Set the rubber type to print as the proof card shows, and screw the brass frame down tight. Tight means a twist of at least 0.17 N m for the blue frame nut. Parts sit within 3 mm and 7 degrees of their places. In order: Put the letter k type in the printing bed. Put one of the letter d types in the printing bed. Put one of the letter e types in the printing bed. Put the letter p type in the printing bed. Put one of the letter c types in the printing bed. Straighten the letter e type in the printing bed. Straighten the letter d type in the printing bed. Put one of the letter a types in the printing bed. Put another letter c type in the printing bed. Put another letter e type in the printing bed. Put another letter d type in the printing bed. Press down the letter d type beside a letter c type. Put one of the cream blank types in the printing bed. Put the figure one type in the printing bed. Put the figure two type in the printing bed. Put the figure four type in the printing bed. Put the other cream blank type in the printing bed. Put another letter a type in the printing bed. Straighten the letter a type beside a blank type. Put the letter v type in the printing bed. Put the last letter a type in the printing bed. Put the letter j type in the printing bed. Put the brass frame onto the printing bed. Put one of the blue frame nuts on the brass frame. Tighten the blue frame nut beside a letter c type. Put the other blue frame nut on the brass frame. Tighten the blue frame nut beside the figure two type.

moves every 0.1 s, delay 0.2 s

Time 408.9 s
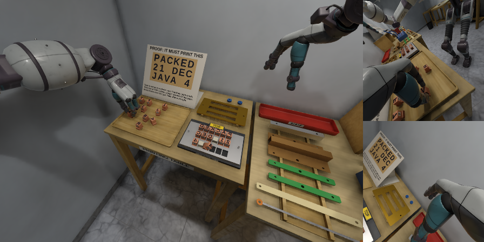C546 R585560365500600500495500600119t521486652i530630654m506630654e657563268 L437615377500600500413500549009t521463653i523422655m509446592e367538298 E497546

Lt501495498i501505498
Lt501490497i501510496m500500497
Lt501486495i502514494m500501496
Lm500500496
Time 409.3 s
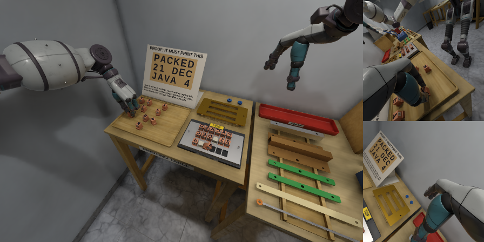C546 R585560365500600500495500600119t521486652i530630654m506630654e657563268 L437615377500600500413500549005t521461653i524425655m509446592e367538298 E497546

Lt502486496i503514496m500500496
Li502514496m500500496
Lm500500496
hold
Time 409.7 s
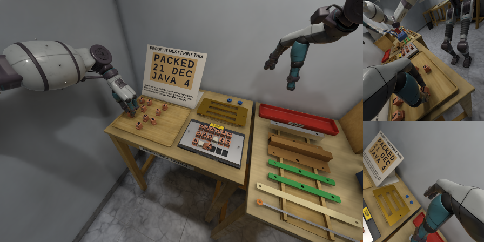C546 R585560365500600500495500600119t521486652i530630654m506630654e657563268 L437615377500600500413500549004t521460653i524425655m509446587e367538298 E497546

Lt502489497i502511497m500500498
Lt501496499i501504499m500500501
Lt500501500i500499500
hold
